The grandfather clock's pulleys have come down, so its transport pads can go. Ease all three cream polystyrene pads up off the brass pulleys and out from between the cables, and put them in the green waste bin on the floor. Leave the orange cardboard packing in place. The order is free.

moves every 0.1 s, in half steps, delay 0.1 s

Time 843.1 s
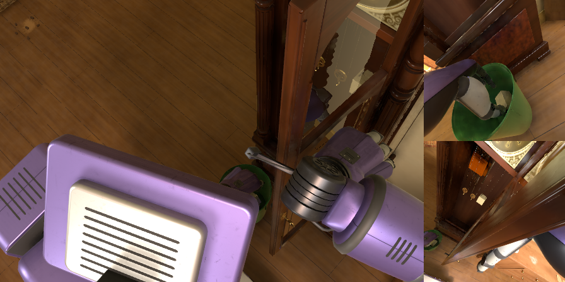C565 R546760342500600500570500571168t526482716i537682718m507683719r478684713l451681680e615717249 L495999413507600505426509433055t525475718i526365720m511422612r482426599l461428590e373868356

Lt500503500m500500510r500503511l501502506
Lt501500500m500500510r500501507l501501505
Lt501499500m500501509
L500496500m500501506r500500504l501500503
L500486500m500501503l501500503
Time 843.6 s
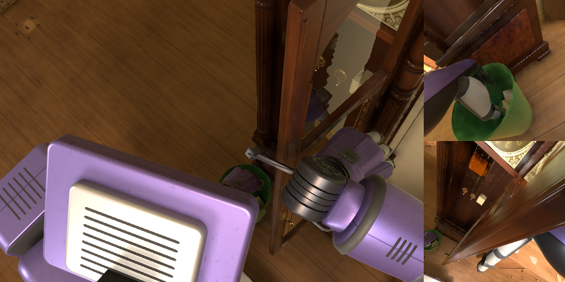C565 R546760342500600500570500571168t526482716i537682718m507683719r478684713l451681680e615717249 L495999413507600506426509433060t526478718i526359720m511424629r483429610l462431598e374869356

L500472500r500500504l501500503
L500452500m500500501r500501503l500500503e482490533
L502438498l500500503e473486540
L500422500l501500503e464482547
L499410496r500500501l501500502e460480550
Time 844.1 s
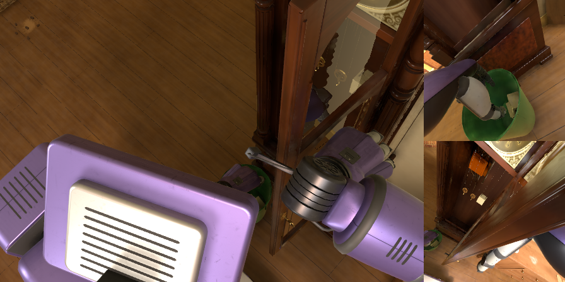C565 R546760342500600500570500571168t526482716i537682718m507683719r478684713l451681680e615717249 L495999414507600507427510433060t526478718i526359720m511424630r483430615l463432604e363866361

L499398496e461476554
L503394496e465474553
L507394493500504498500e470478544
L508396487503506494500e468482530
L512396482509506489500e468486514
